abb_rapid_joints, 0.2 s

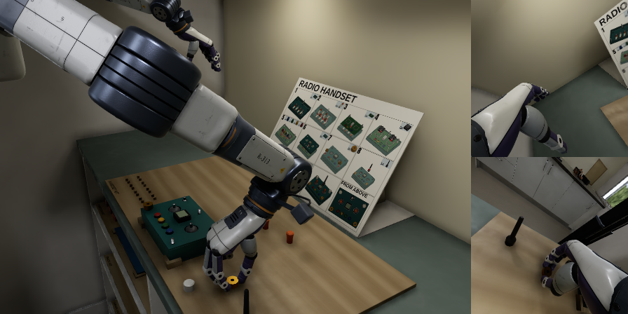R joints 44 63 -81 75 94 -87 -157, 341 -466 25, 0 0 -100, -97 26 0, 15, tips 15 29 124, 24 59 125, 6 59 125, -10 40 64, -21 39 58. L joints 94 37 -107 90 -122 56 -113, 664 167 268, 0 0 -100, -100 1 0, 96, tips 15 12 123, 21 -106 124, 4 -106 125, -13 -106 122, -28 -104 102. Torso joints 891. Base. Camera 21 -934 509, 53 75 -39, 82 -58 0
T_ROB_R: MoveAbsJ [44.3,63.5,-80.8,75.0,94.4,-87.4,-156.9], vmax, fine, tool0;
T_ROB_R: g_MoveTo 14.9;
T_ROB_R: Set_thumb [14.8,29.3,123.7];
T_ROB_R: Set_index [23.8,58.9,125.3];
T_ROB_R: Set_middle [6.3,59.5,124.6];
T_ROB_R: Set_ring [-9.6,39.9,64.1];
T_ROB_R: Set_little [-21.3,39.0,57.6];
T_ROB_L: MoveAbsJ [93.6,37.0,-106.9,89.8,-122.0,55.6,-113.4], vmax, fine, tool0;
T_ROB_L: g_MoveTo 96.0;
T_ROB_L: Set_thumb [15.0,12.1,123.1];
T_ROB_L: Set_index [21.1,-105.7,124.2];
T_ROB_L: Set_middle [4.0,-106.2,125.3];
T_ROB_L: Set_ring [-12.6,-105.9,121.6];
T_ROB_L: Set_little [-28.2,-104.4,102.2];
Set_torso [890.5];
Set_base [0.0,0.0,0.0];

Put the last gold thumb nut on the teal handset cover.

T_ROB_R: MoveAbsJ [47.0,65.8,-82.7,79.7,94.7,-88.5,-155.6], vmax, fine, tool0;
T_ROB_R: g_MoveTo 0.0;
T_ROB_R: Set_thumb [15.7,39.5,121.2];
T_ROB_R: Set_index [22.8,53.5,123.6];
T_ROB_R: Set_middle [6.2,55.7,123.1];
T_ROB_R: Set_ring [-9.6,39.9,61.2];
T_ROB_R: Set_little [-20.2,39.4,55.2];
T_ROB_L: MoveAbsJ [93.5,37.1,-106.9,89.9,-122.1,55.6,-113.3], vmax, fine, tool0;
T_ROB_L: Set_thumb [15.0,12.0,123.1];
Set_torso [891.6];
Set_base [0.0,0.1,0.0];
